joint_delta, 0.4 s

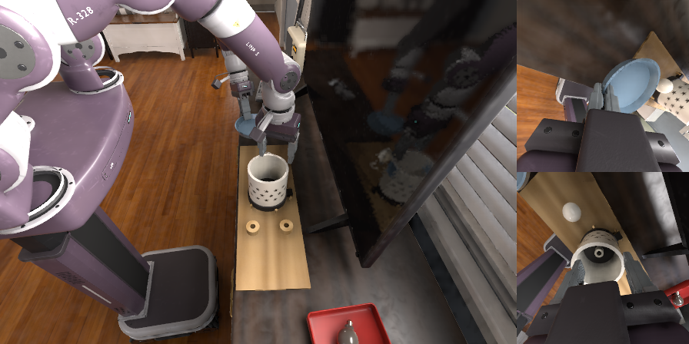R joints -20 43 16 80 2 39 -42, 507 -17 1089, 3 4 -100, 87 -49 1, 67. L joints 27 46 29 82 44 36 -50, 457 287 998, 11 -40 -91, 25 -87 41, 7. Torso joints 902. Base. Camera 396 -478 1540, 9 66 -74, 99 -14 -1

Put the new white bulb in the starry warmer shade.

R397599458386479581615500 L500499500500502502498498 B500500500
